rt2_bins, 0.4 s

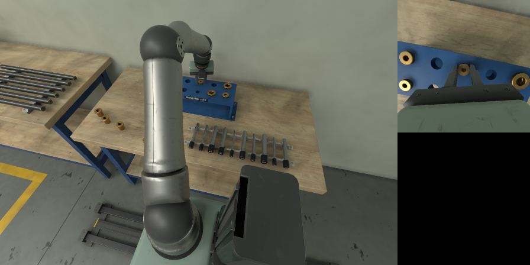R 120 -672 145, 8 -25 -96, -96 -29 -1, 28. Base. Camera -50 78 728, 14 -58 -80, -97 -24 0

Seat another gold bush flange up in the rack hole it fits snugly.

0 128 128 128 128 128 128 154 128 128 128
